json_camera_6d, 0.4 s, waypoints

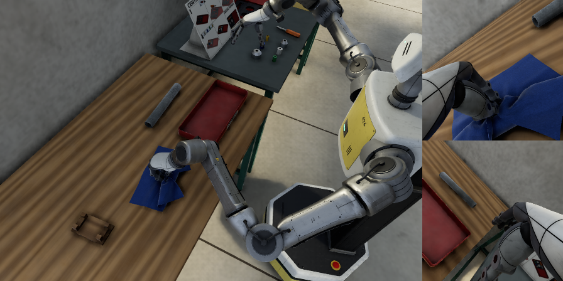R 155 -415 1276, -5 62 78, -98 -16 7, 104, tips 9 -10 133, 25 112 135, 7 113 135, -11 113 131. L -173 123 1115, -5 62 78, 96 25 -14, 0, tips 17 -42 135, 26 -54 136, 7 -54 137, -11 -51 131. Base. Camera 1803, 5 -62 -78
{"right": {"position": [0.155, -0.415, 1.276], "rotation": [-0.173, 0.766, -0.620, -0.984, -0.164, 0.072], "gripper": 0.104, "thumb": [0.009, -0.010, 0.133], "index": [0.025, 0.112, 0.135], "middle": [0.007, 0.113, 0.135], "ring": [-0.011, 0.113, 0.131]}, "left": {"position": [-0.173, 0.123, 1.115], "rotation": [0.280, -0.746, 0.604, 0.959, 0.247, -0.139], "gripper": 0.000, "thumb": [0.017, -0.042, 0.135], "index": [0.026, -0.054, 0.136], "middle": [0.007, -0.054, 0.137], "ring": [-0.011, -0.051, 0.131]}, "base": [0.000, 0.000, 0.000]}

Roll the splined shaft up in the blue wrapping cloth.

{"right": {"position": [0.155, -0.415, 1.276], "rotation": [-0.173, 0.766, -0.619, -0.984, -0.165, 0.071], "gripper": 0.104, "thumb": [0.009, -0.010, 0.133], "index": [0.025, 0.112, 0.135], "middle": [0.007, 0.113, 0.135], "ring": [-0.011, 0.113, 0.131]}, "left": {"position": [-0.176, 0.123, 1.117], "rotation": [0.280, -0.746, 0.604, 0.959, 0.247, -0.139], "gripper": 0.007, "thumb": [0.016, -0.037, 0.134], "index": [0.025, -0.063, 0.136], "middle": [0.006, -0.066, 0.136], "ring": [-0.011, -0.065, 0.132]}, "base": [0.000, 0.000, 0.000]}
